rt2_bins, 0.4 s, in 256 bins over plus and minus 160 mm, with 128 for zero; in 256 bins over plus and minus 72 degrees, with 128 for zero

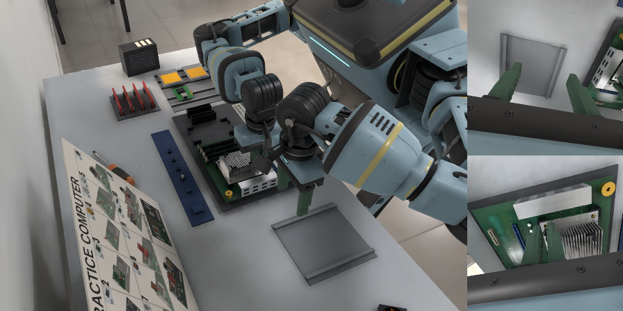R 411 105 72, 0 -1 -100, 100 0 0, 8. L 432 292 153, 1 0 -100, 1 -100 0, 67. Base. Camera 739 734 732, -29 -69 -66, -92 40 -2

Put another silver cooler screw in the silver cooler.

0 128 129 123 128 128 128 242 128 128 128 128 128 128 101 128 128 128
